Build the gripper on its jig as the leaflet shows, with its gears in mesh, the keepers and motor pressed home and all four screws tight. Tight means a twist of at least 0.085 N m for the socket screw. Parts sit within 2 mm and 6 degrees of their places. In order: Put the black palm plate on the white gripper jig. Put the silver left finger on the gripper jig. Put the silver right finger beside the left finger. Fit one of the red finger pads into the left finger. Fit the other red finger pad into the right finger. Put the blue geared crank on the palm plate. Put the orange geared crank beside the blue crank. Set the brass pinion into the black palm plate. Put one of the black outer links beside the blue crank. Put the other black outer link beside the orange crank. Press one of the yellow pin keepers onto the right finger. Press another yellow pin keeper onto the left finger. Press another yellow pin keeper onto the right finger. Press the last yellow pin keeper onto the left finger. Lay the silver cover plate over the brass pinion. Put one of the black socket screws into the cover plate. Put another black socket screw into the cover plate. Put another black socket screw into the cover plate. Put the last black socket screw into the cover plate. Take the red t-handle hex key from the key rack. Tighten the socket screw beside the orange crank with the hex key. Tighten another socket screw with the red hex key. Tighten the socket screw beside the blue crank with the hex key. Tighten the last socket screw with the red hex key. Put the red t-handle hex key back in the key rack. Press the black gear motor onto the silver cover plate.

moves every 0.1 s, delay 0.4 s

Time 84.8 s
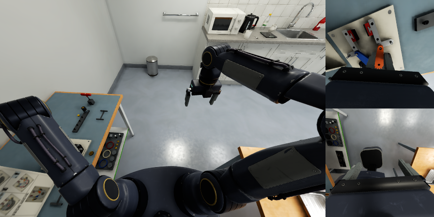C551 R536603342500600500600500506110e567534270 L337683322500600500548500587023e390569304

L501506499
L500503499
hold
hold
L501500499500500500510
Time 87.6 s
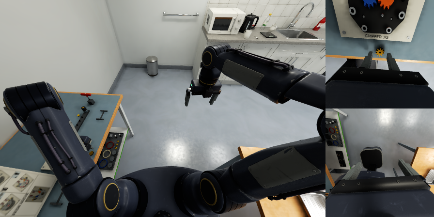C551 R536603342500600500600500506110e567534270 L376687314500600500510500599042e406557306

hold
L500506500
L499512500
L499513500
L500509499
L501505499
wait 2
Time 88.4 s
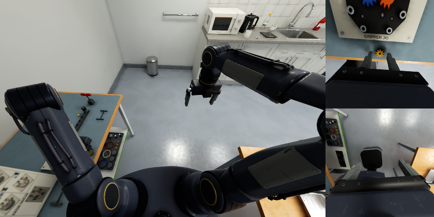C551 R536603342500600500600500506110e567534270 L375690314500600500510500599042e404560307

L500499499500500500460
L500499499500500500460
L501499499500500500460
L501499499500500500460
hold
hold
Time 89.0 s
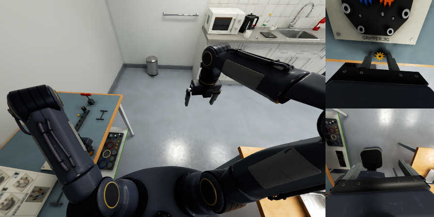C551 R536603342500600500600500506110e567534270 L375692314500600500510500599042e403561308

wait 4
L499490499
L496480500500499500500
L484473500500498500500
L470473501500496500500
L460478502500495500500
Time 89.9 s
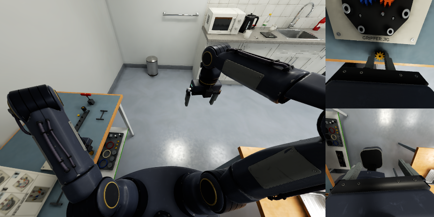C551 R536603342500600500600500506110e567534270 L375692314500600500510500599027e404560307

L459489501500495500500
L464499501501496500500
L473506500501497500500
L485509500
L495509499500499501500
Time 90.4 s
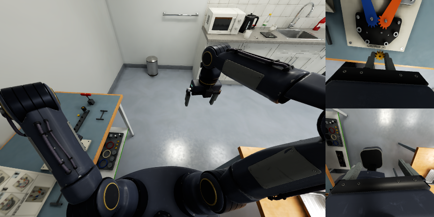C551 R536603342500600500600500506110e567534270 L361680316500600500504500600027e403557305

L500505500
hold
hold
hold
L500499499
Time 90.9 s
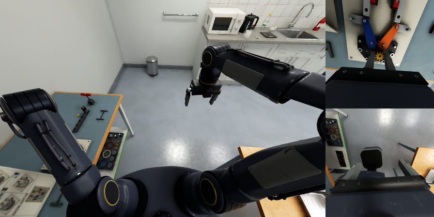C551 R536603342500600500600500506110e567534270 L351684316500600500500500600027e398563306

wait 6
L501501499
L500503499
L500503499
L500502500
hold
hold
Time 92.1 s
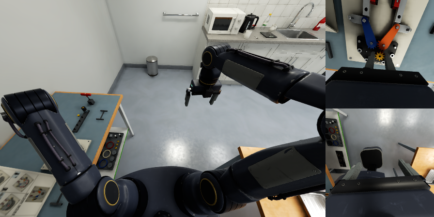C551 R536603342500600500600500506110e567534270 L351684316500600500500500600027e398563306

hold
hold
L501503499
L501506499
L501505499
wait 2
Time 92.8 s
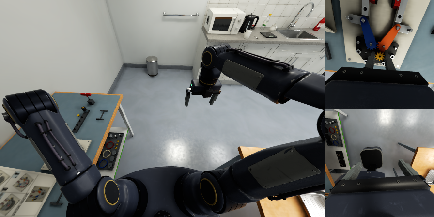C551 R536603342500600500600500506110e567534270 L351686316499600500500500600027e397564307

L501500499499500500510
L501500499499500500505
hold
hold
L500499498
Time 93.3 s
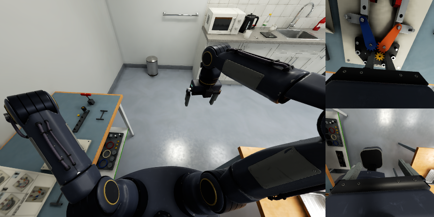C551 R536603342500600500600500506110e567534270 L351687316499600500500500600027e397565308

hold
hold
hold
L500490499
L501481496501499500497e509488496
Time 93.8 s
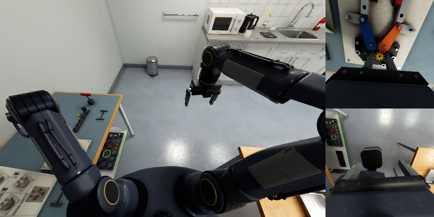C551 R536603342500600500600500506110e567534270 L351688316500600499500501600032e397566308

L503478482501494500500e508483490
L504481467500488500500
L505489453500483500500
L505496443500479500500
L506499439500478499500
L506499439500478499500
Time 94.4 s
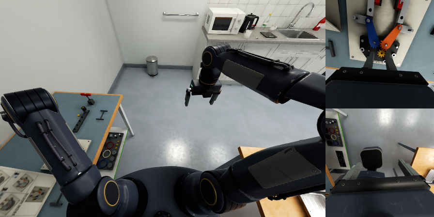C551 R536603342500600500600500506110e567534270 L352680311499600500494500600031e399559303

L506499440500478500500
L507499440499478500500
L507499439499478500500
L506500440500479500500
L506500439500478500500e484504477
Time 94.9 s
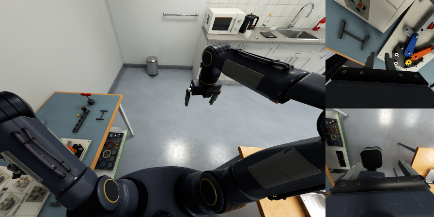C551 R536603342500600500600500506110e567534270 L354679280500600500456500590029e393553289

L506499440500478500500e484506479
L507499440500478500500e482509478
L506499441500479500500
L506500438499478500500
L506500439499478500500
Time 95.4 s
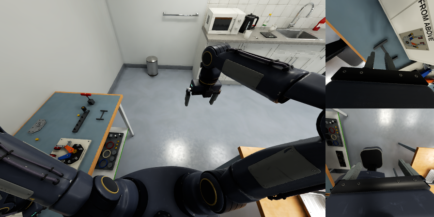C551 R536603342500600500600500506110e567534271 L356679248500600500423500564029e384554275

L506499440500478500500
L507499441500478500500
L506502446500481500500
L505506453500483500500
L504512465500487500500
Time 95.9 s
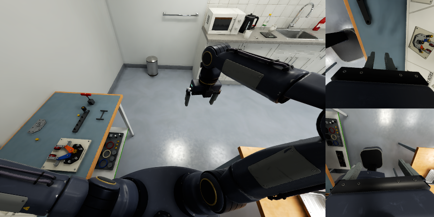C551 R536603342500600500600500506110e567534271 L359679215500600500404500528029e373562262

L503517475499491500500
L502516487499495501500
L502513495
L501506498
hold
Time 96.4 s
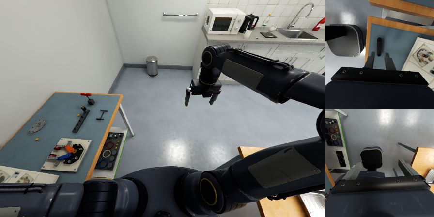C551 R536603342500600500600500506110e567534271 L361683191501600501400501497029e364575249

L500499500500500500500
hold
hold
L501500500
hold
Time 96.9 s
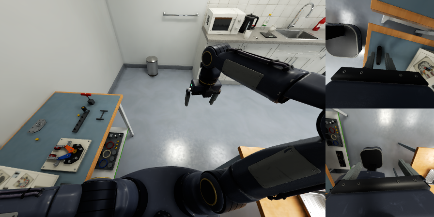C551 R536603342500600500600500506110e567534271 L361687188500600500400500494029e363577247

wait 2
L502505500
L503511501
L502511500
L501508500
L501504500
L501501500
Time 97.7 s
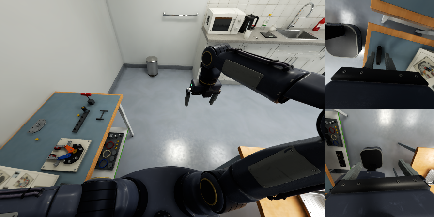C551 R536603342500600500600500506110e567534271 L361689188500600500400500493029e362579246

hold
L500500500500500500471
hold
L501499500
hold
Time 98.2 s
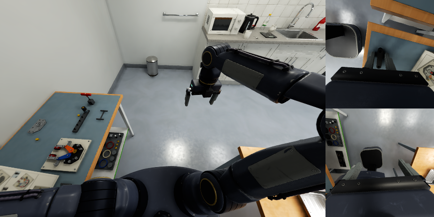C551 R536603342500600500600500506110e567534271 L361692188500600500400500493029e362580246

hold
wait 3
L499493506500502500500
L497487515500506500500e504488516
L494487531500511500500
L490490546500516500500
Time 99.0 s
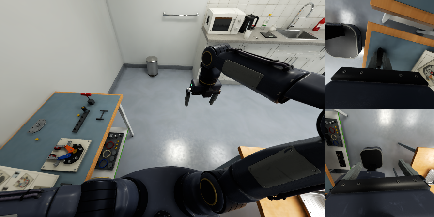C551 R536603342500600500600500506110e567534271 L361692188500600500400500493015e362580246

L488491556500519500500
L488491558500520500500
L487491559500521500500
L487491560501521500500
L487491560501521500500
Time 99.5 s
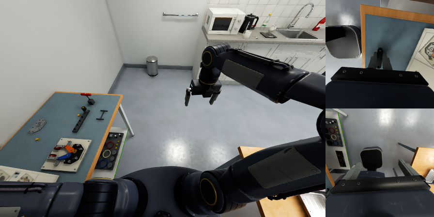C551 R536603342500600500600500506110e567534271 L358687204500600500401500513015e367570259

L487491558500520500500e520488532
L487491561500521500500
L487491559500521500500
L486491558501521500500
L487491559501521500500
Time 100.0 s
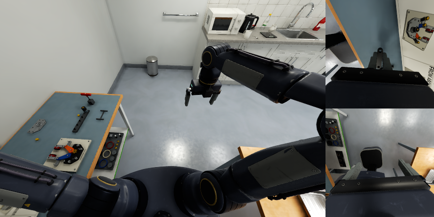C551 R536603342500600500600500506110e567534271 L351682237500600500413500550015e378559276

L486491560500521500500
L485492559500520500500
L484495554501518500500
L482499547501516500500
L481504537501512500500e497517518
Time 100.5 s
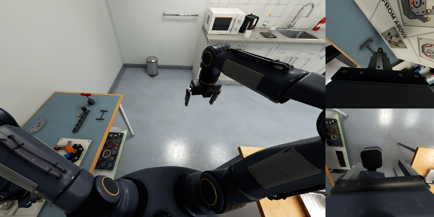C551 R536603342500600500600500506110e567534271 L344678270500600500440500580015e389557290

L483509526501508501500
L489512514500505501500
L496511505
L499506500
L500501499
